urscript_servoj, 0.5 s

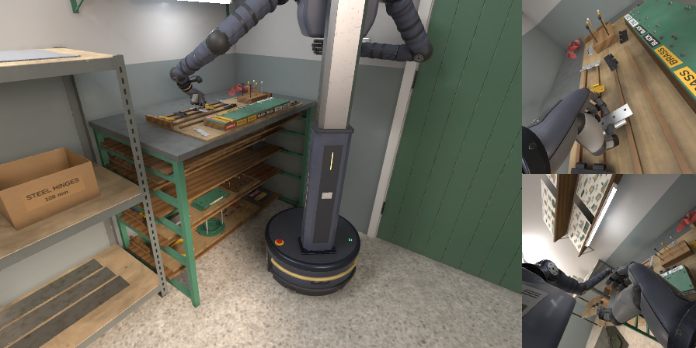R joints 6 45 -43 122 129 -50 3, 235 -6 1221, -75 66 9, 66 75 -1, 45, tips 15 17 124, 21 77 125, 4 77 125, -12 78 122, -27 80 109. L joints -33 45 29 61 103 -63 -91, 218 597 895, -4 -7 -100, -88 47 0, 11, tips 18 -29 107, 18 -63 108, 6 -45 64, -10 -42 57, -22 -42 52. Torso joints 935. Base. Camera -1298 385 1314, 88 -6 -46, -6 -100 1
servoj([0.1076, 0.7875, -0.7539, 2.1340, 2.2586, -0.8693, 0.0519]) # right
rq_move(135) # right
set_thumb([0.015, 0.017, 0.124]) # right
set_index([0.021, 0.077, 0.125]) # right
set_middle([0.004, 0.077, 0.125]) # right
set_ring([-0.012, 0.078, 0.122]) # right
set_little([-0.027, 0.080, 0.109]) # right
servoj([-0.5722, 0.7924, 0.4982, 1.0697, 1.8002, -1.1000, -1.5956]) # left
rq_move(227) # left
set_thumb([0.018, -0.029, 0.107]) # left
set_index([0.018, -0.063, 0.108]) # left
set_middle([0.006, -0.045, 0.064]) # left
set_ring([-0.010, -0.042, 0.057]) # left
set_little([-0.022, -0.042, 0.052]) # left
set_torso([0.935])
set_base([0.000, 0.000, 0.0000])

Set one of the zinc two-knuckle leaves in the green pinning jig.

set_thumb([0.015, 0.016, 0.124]) # right
set_index([0.021, 0.078, 0.126]) # right
set_middle([0.004, 0.076, 0.125]) # right
set_ring([-0.012, 0.077, 0.122]) # right
servoj([-0.7878, 0.7732, 0.4893, 1.5562, 1.6920, -0.9283, -1.2535]) # left
rq_move(255) # left
set_thumb([0.018, -0.035, 0.104]) # left
set_index([0.019, -0.056, 0.105]) # left
set_middle([0.006, -0.045, 0.063]) # left
set_ring([-0.010, -0.043, 0.056]) # left
set_little([-0.021, -0.042, 0.051]) # left
set_base([0.000, 0.000, 0.0005])
